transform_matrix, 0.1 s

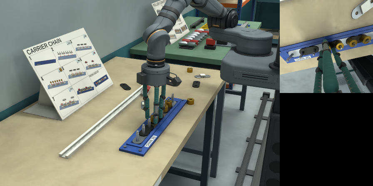R 343 364 889, 0 0 -100, 49 -87 0, 41. Base. Camera -81 1454 1471, 37 -84 -39, -91 -41 0
matrix: 0.872 0.489 0.003 0.343 0.489 -0.872 0.003 0.364 0.004 -0.001 -1.000 0.889; gripper: 0.041
base: 0.000 0.000 0.000

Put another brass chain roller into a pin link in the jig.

matrix: 0.872 0.490 0.002 0.343 0.490 -0.872 0.004 0.364 0.004 -0.002 -1.000 0.889; gripper: 0.046
